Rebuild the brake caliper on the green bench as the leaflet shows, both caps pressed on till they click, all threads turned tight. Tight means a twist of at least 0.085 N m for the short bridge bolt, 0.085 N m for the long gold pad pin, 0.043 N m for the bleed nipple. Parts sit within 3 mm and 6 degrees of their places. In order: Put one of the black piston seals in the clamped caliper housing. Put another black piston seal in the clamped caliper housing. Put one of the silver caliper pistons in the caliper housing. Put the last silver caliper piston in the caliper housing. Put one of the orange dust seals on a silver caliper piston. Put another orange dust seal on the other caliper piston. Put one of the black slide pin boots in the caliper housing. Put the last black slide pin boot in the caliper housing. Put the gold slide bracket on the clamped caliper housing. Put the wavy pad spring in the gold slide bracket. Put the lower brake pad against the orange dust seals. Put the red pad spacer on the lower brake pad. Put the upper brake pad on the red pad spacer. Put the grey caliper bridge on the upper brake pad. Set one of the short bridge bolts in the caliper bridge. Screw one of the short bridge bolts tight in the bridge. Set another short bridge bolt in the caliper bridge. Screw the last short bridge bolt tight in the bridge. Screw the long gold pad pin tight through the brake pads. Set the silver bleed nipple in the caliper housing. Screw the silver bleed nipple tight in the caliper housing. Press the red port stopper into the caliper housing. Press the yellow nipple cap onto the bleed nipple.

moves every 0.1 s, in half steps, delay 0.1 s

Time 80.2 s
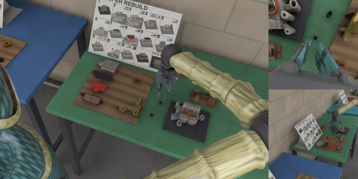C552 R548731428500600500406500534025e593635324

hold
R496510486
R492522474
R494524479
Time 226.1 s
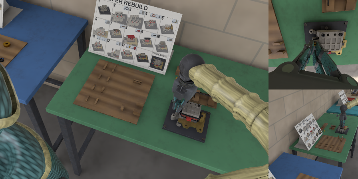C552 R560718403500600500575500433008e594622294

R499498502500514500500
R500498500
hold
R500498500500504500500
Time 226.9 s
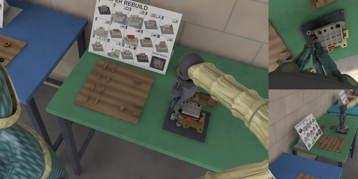C552 R559718404500600500551500414008e592619295

R499498504500530500500
R500498500
hold
hold
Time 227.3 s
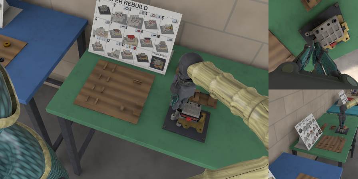C552 R559718404499600500535501406008e591617296

R500500500500500500500
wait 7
R500500500500500500510
R500500500500500500505
hold
hold
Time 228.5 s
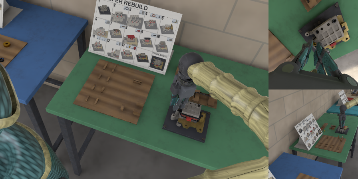C552 R559718404499600500535501406017e591617296

R498498499501492498500
R502498494499456497500
R505498491498420499500
R508500490500406500500
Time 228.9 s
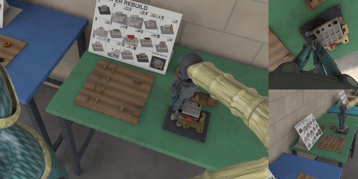C552 R559718403500600500555500417013e592620295

R510500491500404500500
R511500493500404500500
R509500497500404500500
R511500499498404499500
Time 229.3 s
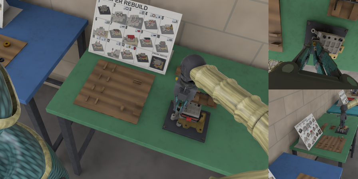C552 R561718402500600500594500465013e595624292

R513500500498402499500e515532494
R511500504499404502500
R511500504499404502500
R510500508500404500500
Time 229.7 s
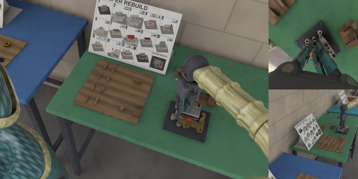C552 R564718402500600500593500537013e598631290

R506500508500412500500
R503498505500448500500
R501500503500482500500
hold
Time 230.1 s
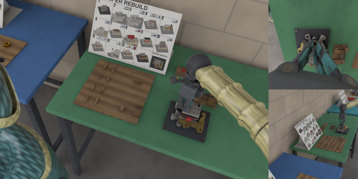C552 R566718403500600500557500582013e599634291

hold
R506498500
R510498501
R494498513
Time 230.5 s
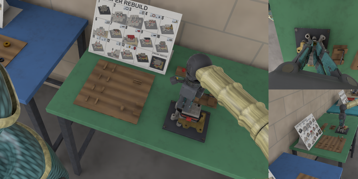C552 R566718403500600500556500583013e599634291

R474500521
R472500509
R484498490
R510498476
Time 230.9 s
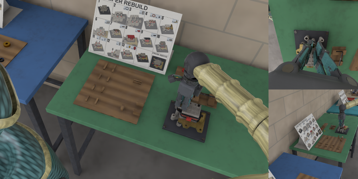C552 R563718405500600500556500583013e598632294

R528500473
R515502488
R496500507498500499500
R490500511
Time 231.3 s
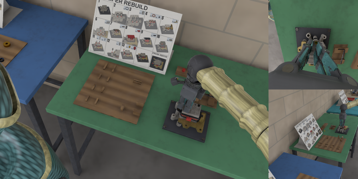C552 R566718402500600501556500583013e599634290

hold
hold
hold
hold
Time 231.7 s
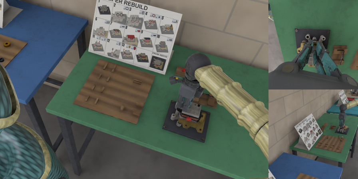C552 R565718403500600500556500583013e599633291

hold
R497498501500500500487
hold
hold
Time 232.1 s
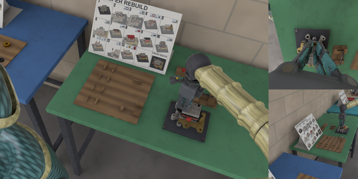C552 R565718404500600500556500583008e599633291

hold
R497500497500516500500
R494500494500546500500
R492500493500568500500
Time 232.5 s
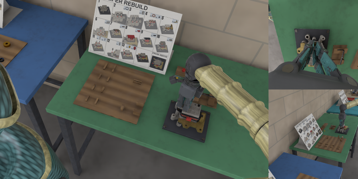C552 R565718403500600500564500577008e599632291

R490500492500576500500
R491500495498560499500e498494499
R495500496497528501500
R497500497499508502500
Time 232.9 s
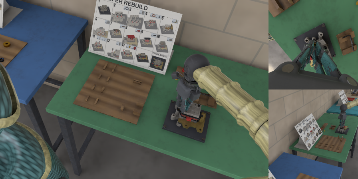C552 R564718403501600500591499541008e598631291

hold
hold
R495498496498526499500
R491498497498554499500
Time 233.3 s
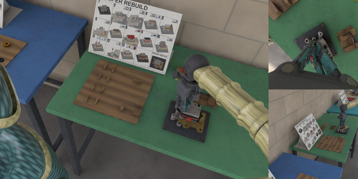C552 R564718402500600501593500538008e598630291

R489500496500564500500
R488500498500566500500
R490500499500566500500
R489498501499560502500
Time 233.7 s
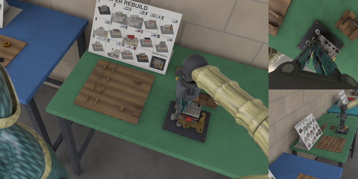C552 R562718402501600500600499491008e596626292

R493498502500538500500
R496498501500514500500
hold
hold
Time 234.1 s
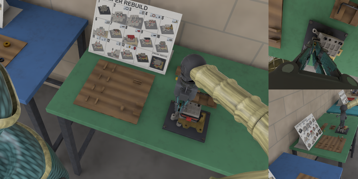C552 R561718402500600500595499469008e595625293

R496498501500518500500
R493498502500532500500
R496498501500524500500
hold
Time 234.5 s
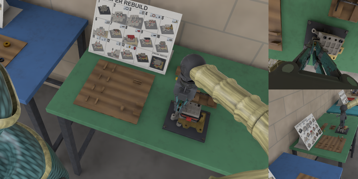C552 R561718402501600499590499456008e595623293

hold
R498498499502502501510
R497498501502502501509
R497498501500500500500
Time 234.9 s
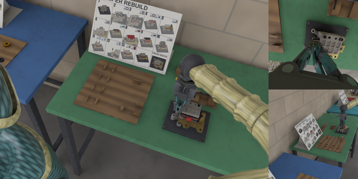C552 R560718402500600500589500454014e595624293

hold
R500500500
hold
hold
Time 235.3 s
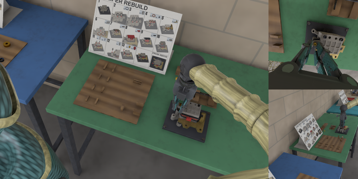C552 R560718402500600500589500454017e595624293

hold
R497486501
R500472506
R514468532500498500500
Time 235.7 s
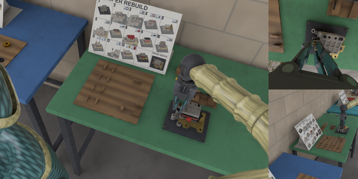C552 R560716402500600500589500454017e594623293

R529476565500496500500
R539498591500494500500
R547518604500492500500
R550526610500492500500
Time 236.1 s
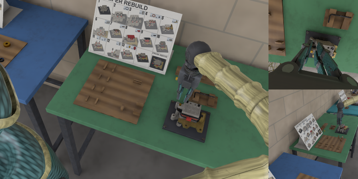C552 R567713418500600500590500457017e592622307

R550526610501492498500
R548528609501492498500
R548528609503492499500
R547528604503492499500
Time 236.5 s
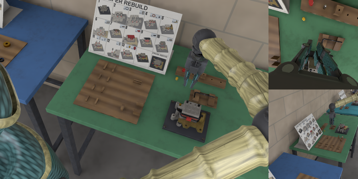C552 R578718441499600499593500463017e587628329

R544526595503494499500
R531526570503496499500
R518526540
R508514515
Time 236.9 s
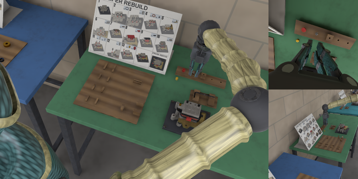C552 R586724459499600499594501467017e583636344

hold
R497500501
R497500501
R501502504
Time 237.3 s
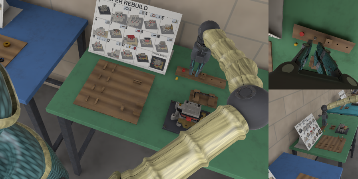C552 R587726460499600500594500467017e583636344

R507504517
R510510533
R511514544
R513514544
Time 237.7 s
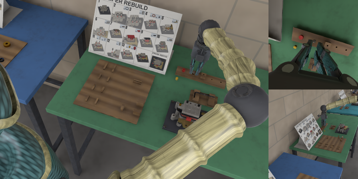C552 R588727465499600500594501467017e581639350

R508516528501500498500
R503518509
R500520500
R501520498
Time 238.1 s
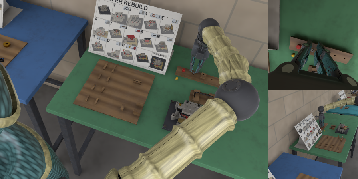C552 R590731470500600500594500466017e579643354

R500518500
R498516499
hold
R498502499
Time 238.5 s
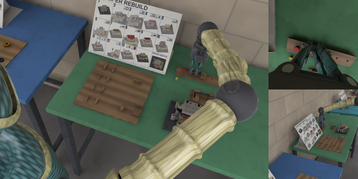C552 R590735470500600500594500467017e580644355

hold
R500500500500500500483
hold
hold
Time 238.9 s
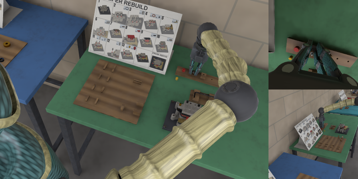C552 R590735470500600500594500467009e580644355

hold
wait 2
R498480499
R495462496500498500500
R480454470500486500500
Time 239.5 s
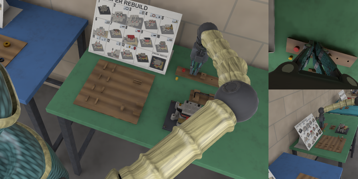C552 R590733470500600500594500467009e580642354

R465462442500472500500
R454474417500462500500
R447484406497452501500
R445490401497448501500
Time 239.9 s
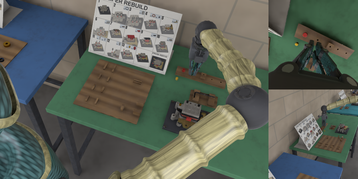C552 R582726456501600501599499489009e586634338

R445492401497448503500
R443492401497450503500
R445492401497450501500
R446492408497452501500
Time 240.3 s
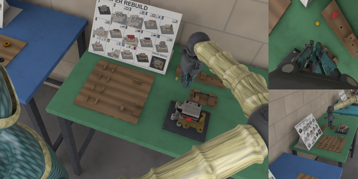C552 R570724435501600501596499527009e593632319

R451492418497456501500
R464496437497468501500
R478496459497480501500
R488498479497490501500
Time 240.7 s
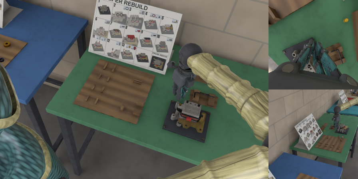C552 R562723419501600501585499553009e596631308

hold
hold
hold
R499502502
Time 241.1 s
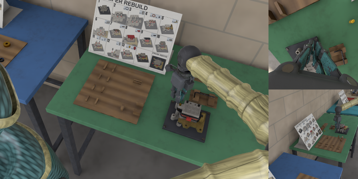C552 R561722418500600500584500555009e596631308

R499508502
R500510500
R498508499
R498504499
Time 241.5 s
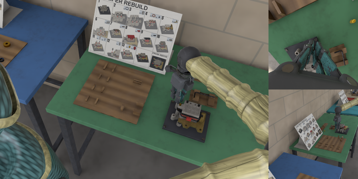C552 R561724418500600500584500555009e596632308

R498504499
R500506500500498500500
R500508500
R500506500
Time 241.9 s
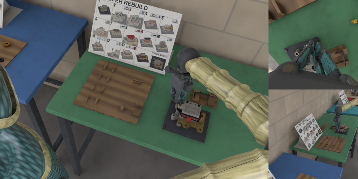C552 R561725418500600500583500556009e596633309

R500506500
R500504500
hold
hold
R500500500
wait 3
R500500500500500500510
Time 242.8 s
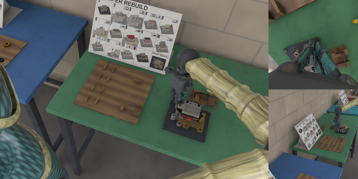C552 R561726418500600500583500556009e596633309

R500500500500500500505
hold
hold
R500500500
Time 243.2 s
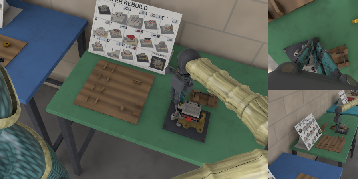C552 R561726418500600500583500556014e596633309

R508502496
R508502501
R494500517
R482500528
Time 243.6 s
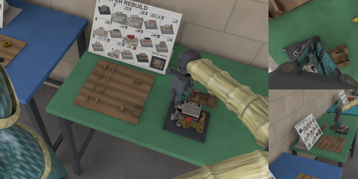C552 R561726418500600499583501555015e596633310

R477500518
R485500493
R503498472
R518498470
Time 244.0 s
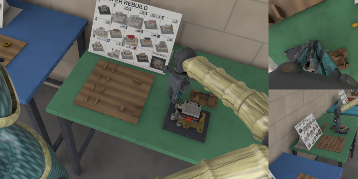C552 R559727419500600500583500556016e596632310

R520498484
R510498508
R492500529
R481500532
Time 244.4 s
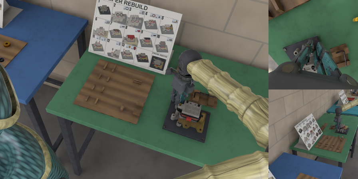C552 R561726418499600499583501556015e596633310

R480500516
R487500494
R503498472
R517498470
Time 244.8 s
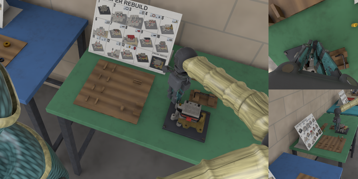C552 R559726418500600500583500556015e596632310

R520500485
R511500506
R493500527
R481500532
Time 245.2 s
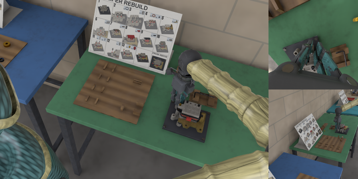C552 R562726417500600500583501556015e596633308

R479498518
R487498494
R503498472
R517500470
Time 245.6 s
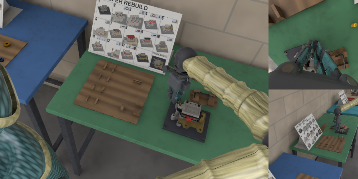C552 R559726419500600500583500556016e596632310

R518500483
R511500506
R495500528
R482500530
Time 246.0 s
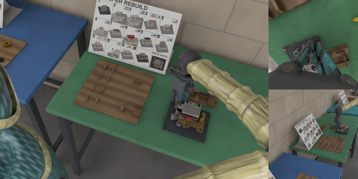C552 R561726418500600499583501556016e596632310

R481500513
R489500488
R505498472
R513498473
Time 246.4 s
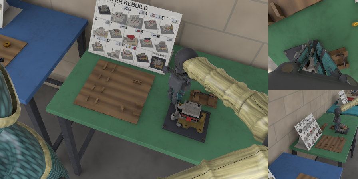C552 R560727418500600500583500556016e596632309

R516498489
R509498510
R493500527
R482500530
